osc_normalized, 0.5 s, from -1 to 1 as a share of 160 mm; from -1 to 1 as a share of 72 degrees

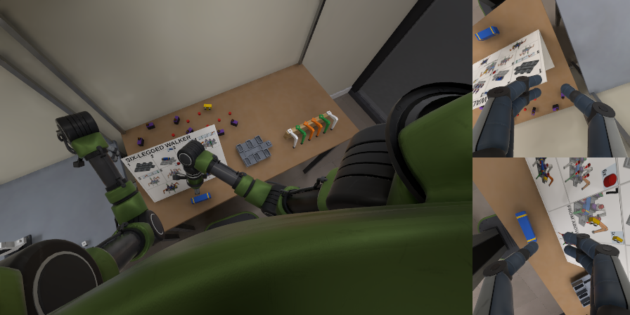R 362 78 166, 19 8 -98, 96 -20 17, 39, tips 0 -29 146, 12 28 147, -12 28 147. L 512 363 324, -2 -4 -100, 40 92 -5, 29, tips 0 24 146, 12 -23 147, -12 -23 147. Base. Camera 88 -17 1006, 36 -12 -93, -32 -95 0

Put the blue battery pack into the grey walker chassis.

[-0.216, 0.091, -0.433, -0.065, 0.077, 0.118, 0.36, 0.000, 0.000, 0.000, 0.000, 0.000, 0.000, 0.000, 0.000, 0.000, -0.001, 0.002, 0.000, 0.000, 0.000, 0.000, 0.50, 0.000, 0.000, 0.000, 0.000, 0.000, 0.000, 0.000, 0.000, 0.000, 0.000, 0.000, 0.000]
